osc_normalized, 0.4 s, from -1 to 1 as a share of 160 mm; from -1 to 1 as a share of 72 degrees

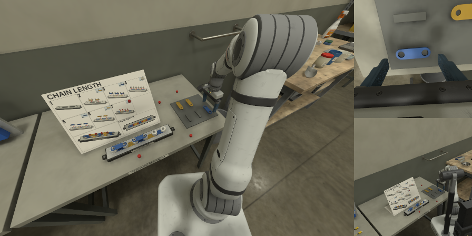R 520 -98 918, 0 0 -100, 93 38 0, 92. Base. Camera 1 144 1434, 64 -5 -77, -8 -100 0

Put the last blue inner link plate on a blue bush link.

[-0.002, 0.017, -0.125, -0.004, 0.000, 0.003, -0.67, 0.000, 0.000, 0.000]
